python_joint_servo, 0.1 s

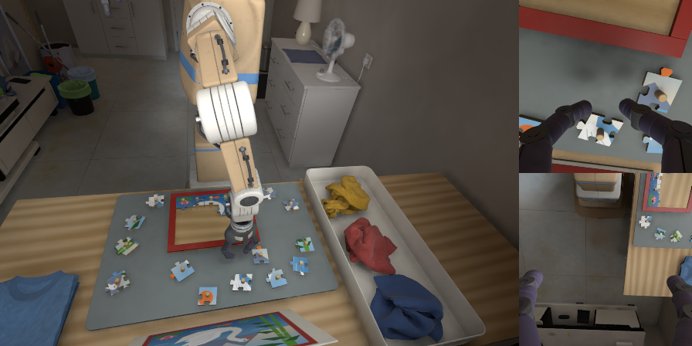R joints 164 -19 -132 72 7 83 147, 279 54 616, 0 0 -100, 0 100 0, 126, tips 0 -74 146, 0 74 147. L joints -35 90 -68 100 13 -10 100, -32 553 74, 0 0 -100, -97 -22 0, 28, tips 0 22 146, 0 -22 147. Torso joints 670. Base. Camera 59 970 805, -21 -71 -68, -98 19 10
right.servo_j([2.865, -0.339, -2.312, 1.256, 0.120, 1.449, 2.570])
right.gripper.move(0.126)
right.move_thumb(0.000, -0.074, 0.146)
right.move_index(0.000, 0.074, 0.147)
left.servo_j([-0.619, 1.565, -1.182, 1.752, 0.234, -0.182, 1.750])
left.gripper.move(0.028)
left.move_thumb(0.000, 0.022, 0.146)
left.move_index(0.000, -0.022, 0.147)
torso.move(0.670)
base.move(0.000, 0.000, 0.000)

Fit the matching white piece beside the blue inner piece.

left.servo_j([-0.624, 1.566, -1.187, 1.627, 0.241, -0.059, 1.936])
left.move_thumb(0.000, 0.023, 0.146)
